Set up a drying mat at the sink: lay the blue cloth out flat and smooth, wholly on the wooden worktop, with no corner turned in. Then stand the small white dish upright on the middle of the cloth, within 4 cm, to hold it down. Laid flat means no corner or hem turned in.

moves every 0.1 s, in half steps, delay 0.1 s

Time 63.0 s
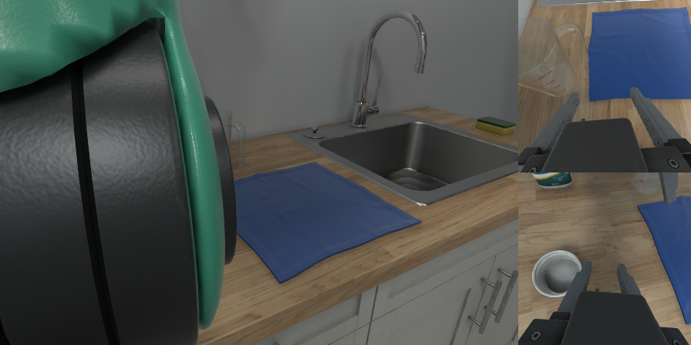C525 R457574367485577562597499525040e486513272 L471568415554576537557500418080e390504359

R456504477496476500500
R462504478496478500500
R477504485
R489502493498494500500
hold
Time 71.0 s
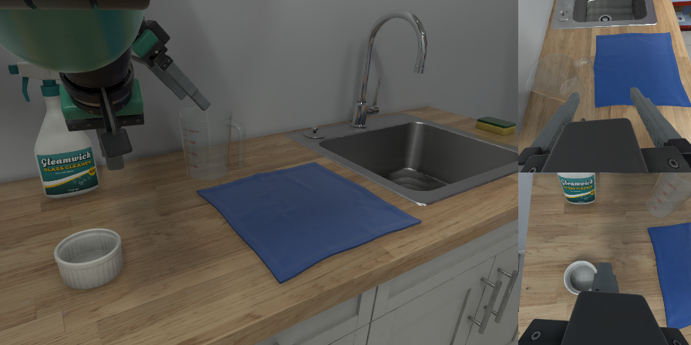C525 R450554371479581554593500537000e483490282 L471542415554576538557500418080e389478359

hold
hold
hold
R498514500496498500514
R494530500492498499520
R492542499488498497500
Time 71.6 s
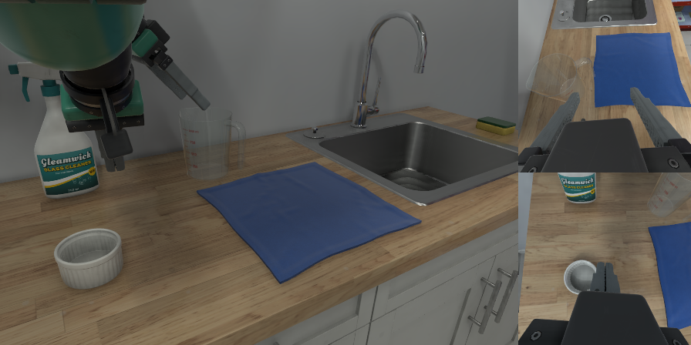C525 R450556371479582553593500537007e483491282 L471542415554576538557500418080e389478359

R490548497486496497520
R490552497484496497500
R490554497484496497506
R492556497482496497500
R494556494482496497500
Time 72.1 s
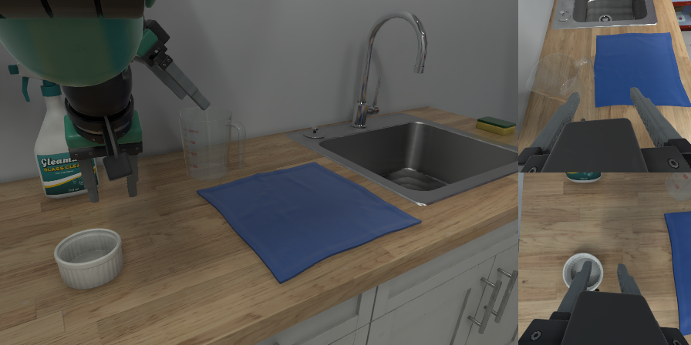C525 R447567370479588542592502540040e480492290 L471542415553576538558500418080e389478359

R496554494480498495500
R497554492482498493500
R500550494482500493500
R502546496484500493500
R502540498484500495500
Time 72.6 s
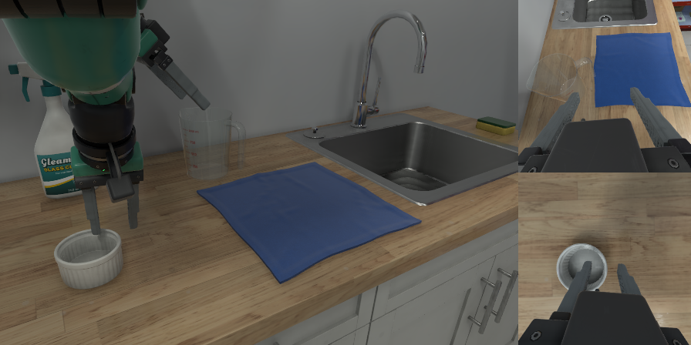C525 R446580369483594528591505540040e476492301 L471542415553576538558500418080e389478359

R500536498486498495500
R498532500488500495500
R498528500490500495500
R498524500492500497500
R500518500494498496500
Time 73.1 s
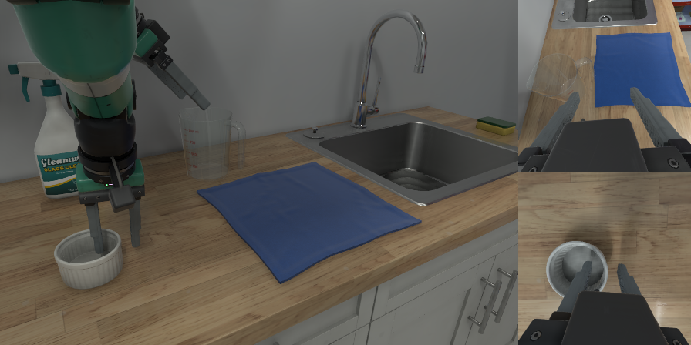C525 R446588369486597518591505540040e472491312 L471542415553576538558500418080e389478359

R500514500494498496500
R500512500
R498508502498500498500
hold
hold
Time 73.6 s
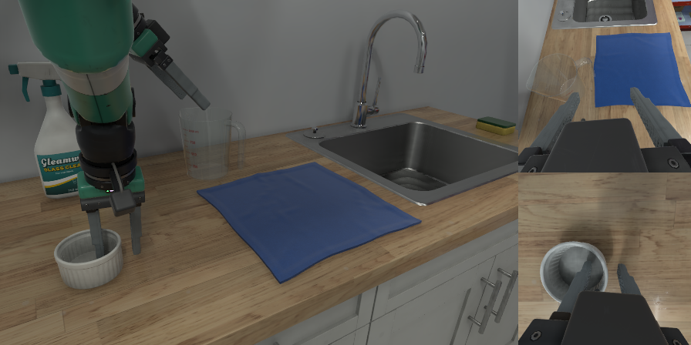C525 R446591369488598515591505541040e470489318 L471542415554576538558500418080e389478359

hold
R502498500500500500460
hold
R500500498
hold
hold
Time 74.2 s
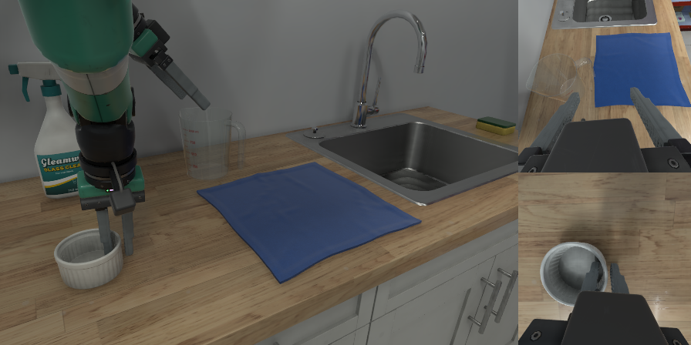C525 R446591369488598515591505541007e470489318 L471542415554576537557500418080e389478359

hold
hold
hold
R502496502
R502492502
R500488502502500500500
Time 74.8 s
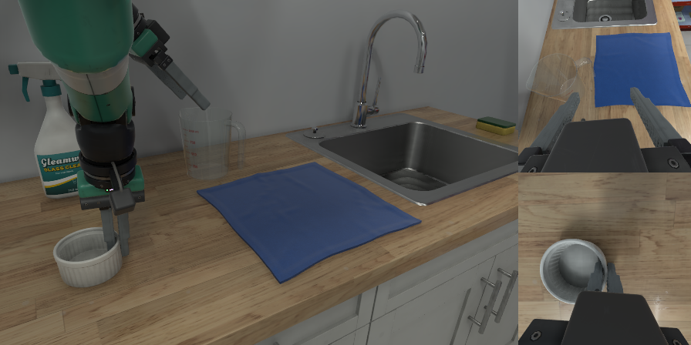C525 R446591369488598515591505541006e470489318 L471542415554576538557500418080e389478359

R498486502504500502500
R500484502
R500480504504500504500
R500480502
R500482500504500502500
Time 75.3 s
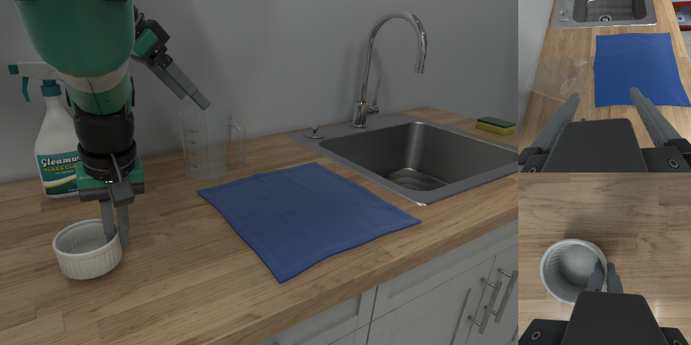C525 R446587369487598517591505541006e471491314 L471542415554576537557500418080e389478359

R498484502
R498488502502500502500
R498492502
hold
hold
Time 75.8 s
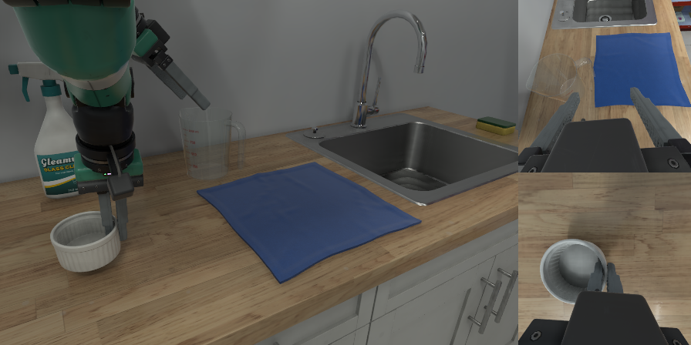C525 R446585370486597519591505541006e473491310 L471542415554576537557500418080e389478359

hold
B501500500
B507500500
B518500500
B531500500
B544500500
B553500500
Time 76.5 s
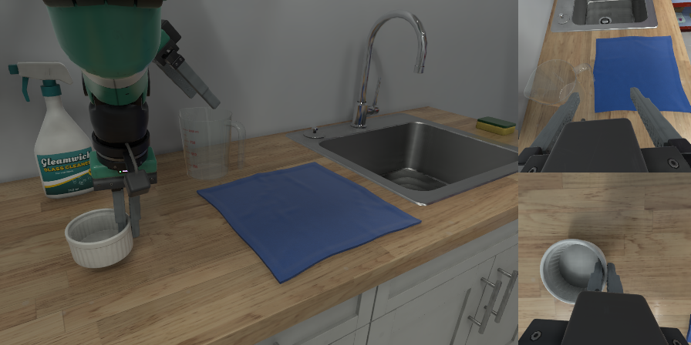C525 R452585373486597519591505541006e479491314 L477542418554576538557500418080e395478363

B560500500
B563500501
B564500501
B562500500
B556500500
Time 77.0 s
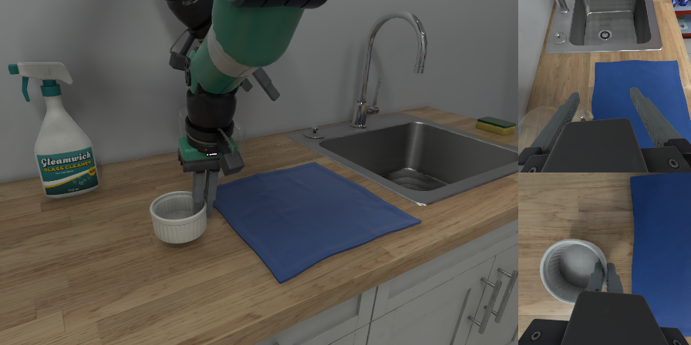C525 R479585389486597519591505541006e506491330 L504542434554576538558500418080e422478379

B548500500
B538500500
B526500500
B512500500
hold
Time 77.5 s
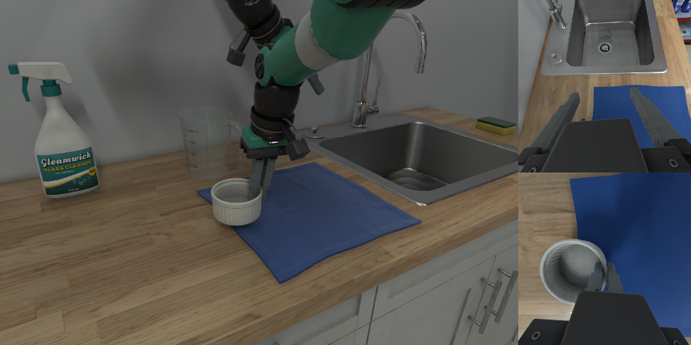C525 R500585401486597519591505541006e526491342 L525542447554576538558500418080e443478391

hold
hold
hold
hold
R508500505500504500500
R519500511500508500500
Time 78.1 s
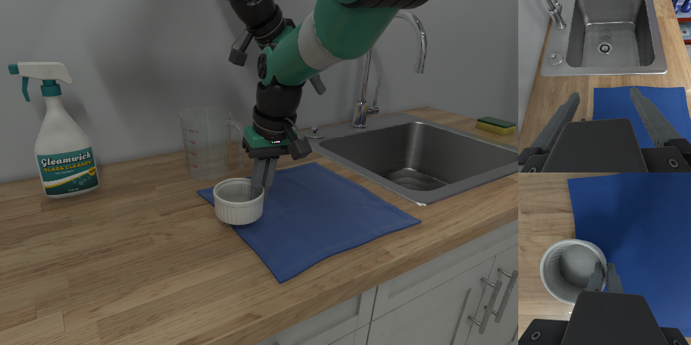C525 R500585401486597519591505541006e527491342 L525542447554576538558500418080e443478391

R529500518500512500500
R533500520500514500500
R540500523500516500500
R544500523500518500500
R548500523498520500500
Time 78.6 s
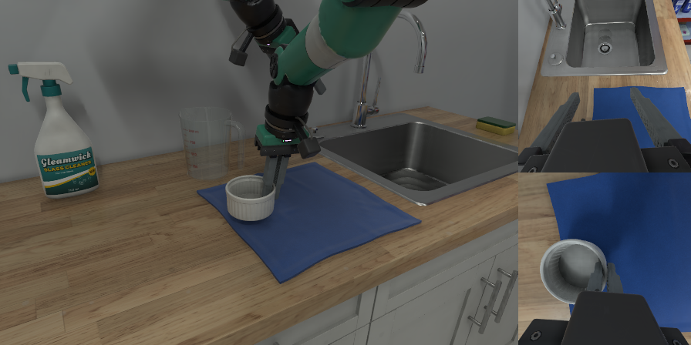C525 R507585405488597520594505532006e528491344 L525542447554576538558500418080e443478391

R549500521498520500500
R551500521500520500500
R551500521500520500500
R551500519500520500500
R549500517500518500500
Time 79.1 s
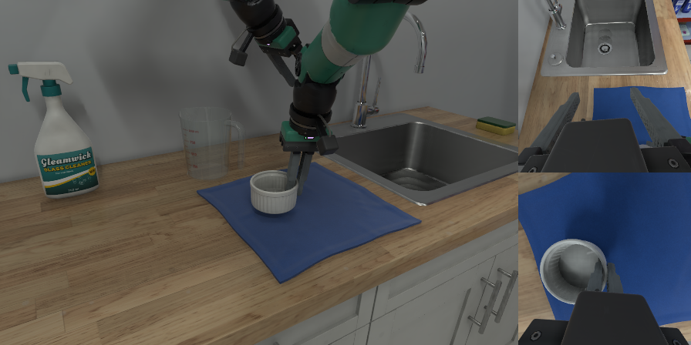C525 R518585410491597521598505517006e530490347 L525542447554576538558500418080e443478391

R547502513500518500500
R545500511500516498500
R539500508498514498500
R532498504498512500500
R520498503
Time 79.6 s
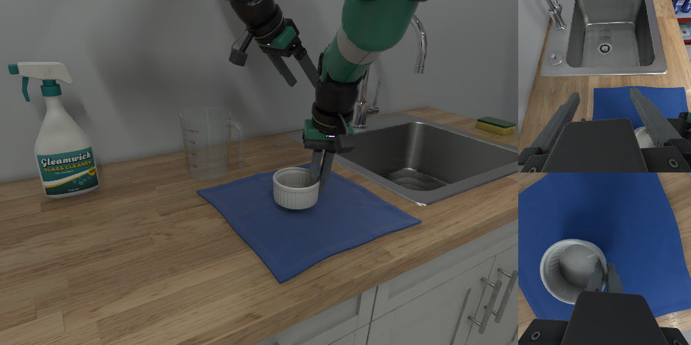C525 R529585413494597522600505503006e532490350 L525542447554576538558500418080e443478391

hold
hold
hold
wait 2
R500502500
hold
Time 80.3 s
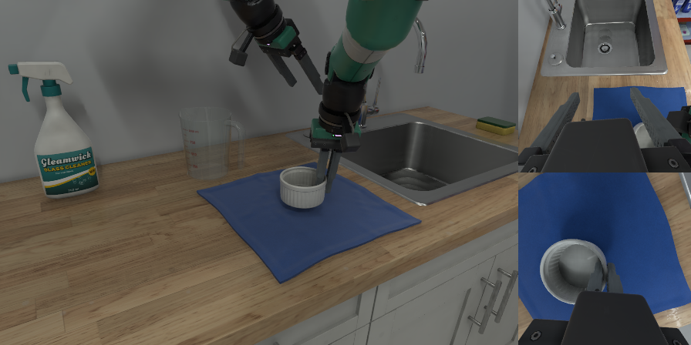C525 R532585413495598521600505500006e532489351 L525542447554576538558500418080e444478391

R500504500
R500506500498500500500
R500508500
R500508500496500500500
R500508500
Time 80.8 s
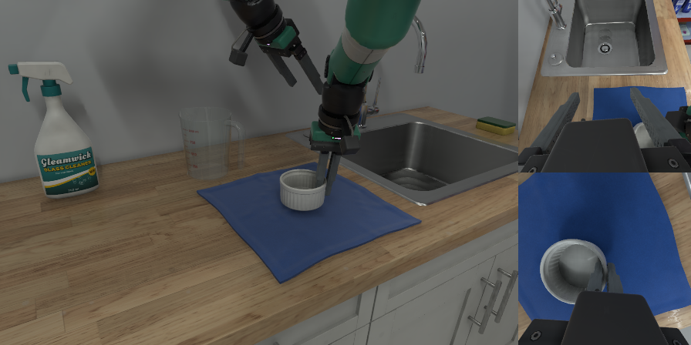C525 R532587413495598521600505500006e533489353 L525542447554576538558500418080e444478391

R500508500498500500500
R500508500498500500500
R500508498
R500508502498500500500
R500508500
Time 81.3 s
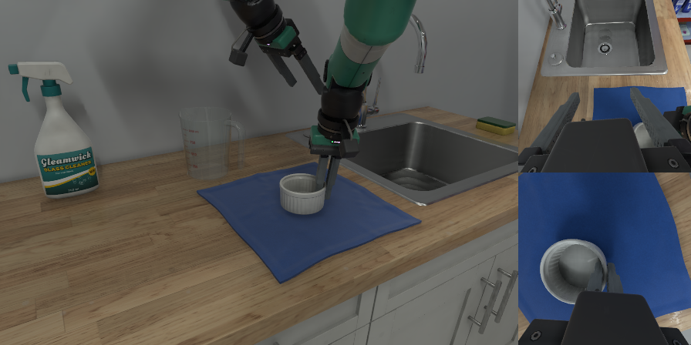C525 R532589413495598519600505500006e533488356 L525542447553576538558500418080e443478391

R500508500
R500506500
R500506500
R500498498
hold
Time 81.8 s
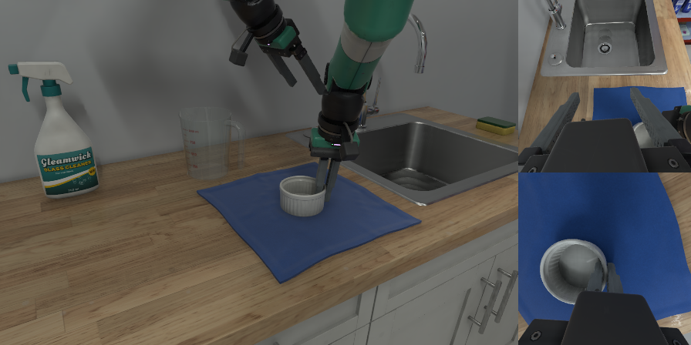C525 R532590413494598518600506500006e533486359 L525542447554576538558500418080e444478391

hold
hold
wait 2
R500500500500500500514
R500500500500500500510
hold
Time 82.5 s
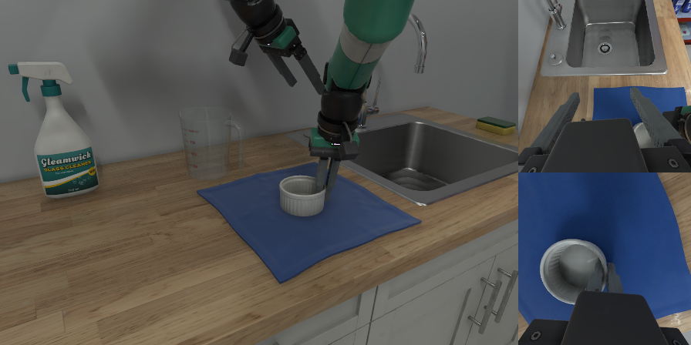C525 R532590413495598518600505500007e533487358 L525542447554576538558500418080e444478391

hold
R500500500500500500510
hold
hold
hold
R500500500500500500509
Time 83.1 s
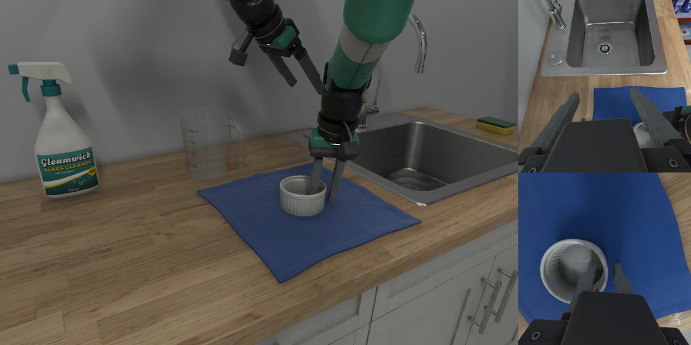C525 R532590413495598518600505500026e533487358 L525542447554576538558500418080e444478391

hold
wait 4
R498496504502500500500
R499490508504500500500
R499482510506500500500
R501478508508500499500
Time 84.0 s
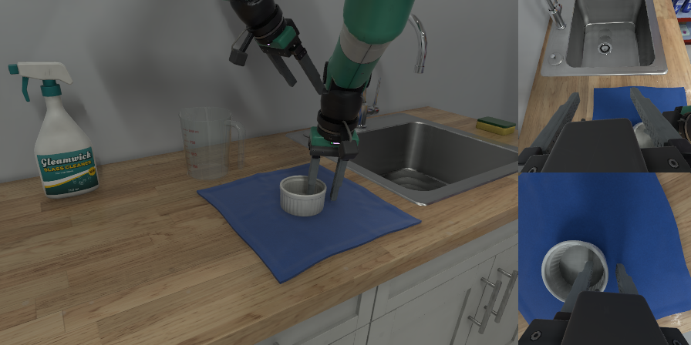C525 R532589414495598520600505500035e533488356 L525542447554576538558500418080e444478391

R500476504510500501500
R500474502510500501500
R500470498512500501500
R499468492512500499500
R501468484514500499506
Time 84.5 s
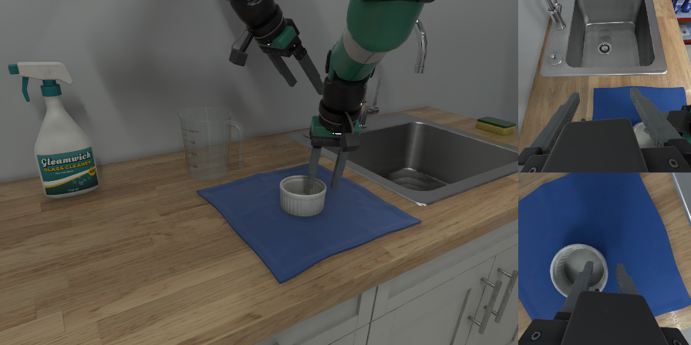C525 R532583415495596527600505500035e532490348 L525542447554576537558500418080e444478391

R503468478516502499500
R506466470518502499519
R509466459518504499500
R513464449518504499514
R514464441518504497500
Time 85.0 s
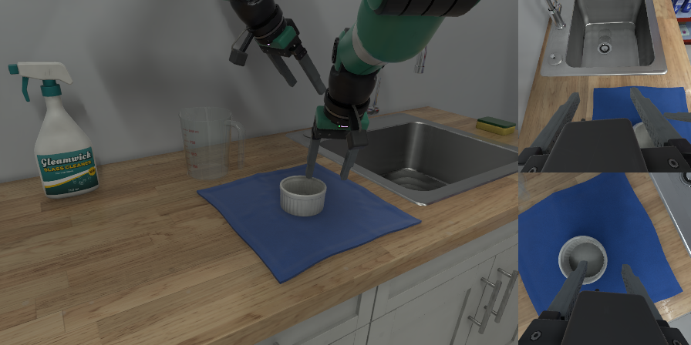C525 R532575409496592538600504500054e531492330 L525542447554576537557500418080e444478391

R512462435518504497512
R510458431516504497500
R503456430514504497500
R500456432512502497500
R496456434512502497500
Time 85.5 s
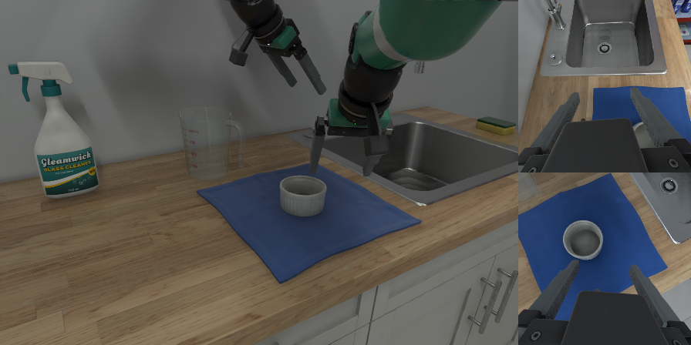C525 R535566394499587550600503497080e529489307 L525542447554576537557500418080e444478391

R496458434510502497500
R494460438508502497500
R494462442506500498500
R495464448506500498500
R495468454
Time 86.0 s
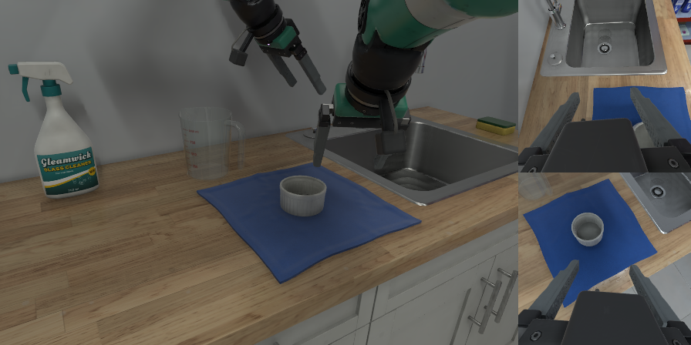C525 R534556379502583556600501496080e529480289 L525542447554576537557500418080e444478391

R498476466504500500500
hold
hold
hold
hold
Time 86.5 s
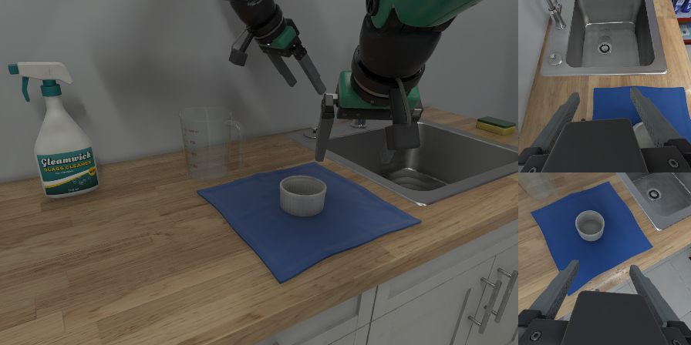C525 R533551372502581558600500496080e531475281 L525542447554576538558500418080e444478391

hold
hold
hold
hold
hold
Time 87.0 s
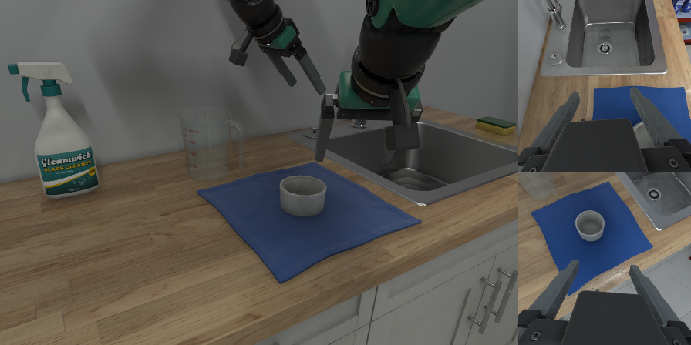C525 R533551372502581558600500496080e531475281 L525542447554576538558500418080e444478391

hold
hold
hold
hold
hold
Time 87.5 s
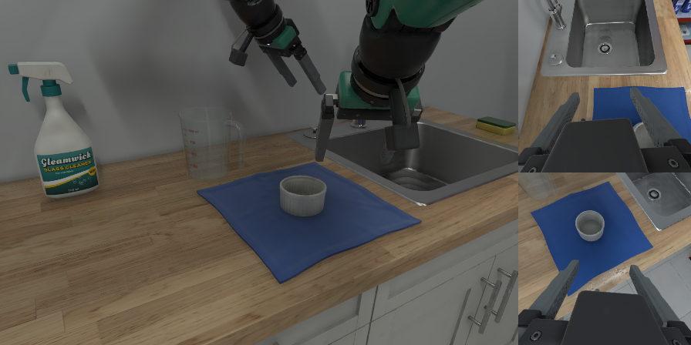C525 R533551372502581558600500496080e531475281 L525542447554576538558500418080e444478391

done
